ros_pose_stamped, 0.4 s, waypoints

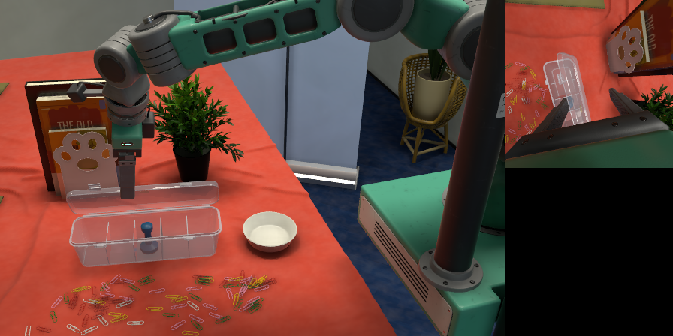R 336 572 154, 30 7 -95, 95 -14 29, 90. Camera -611 615 746, 81 -24 -54, -28 -96 0
pose: {position: {x: 0.3359, y: 0.5725, z: 0.1541}, orientation: {x: 0.742, y: 0.652, z: 0.136, w: 0.075}}
gripper: {position: 0.0898}

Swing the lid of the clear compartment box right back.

pose: {position: {x: 0.3414, y: 0.5722, z: 0.1579}, orientation: {x: 0.741, y: 0.651, z: 0.142, w: 0.084}}
gripper: {position: 0.0318}
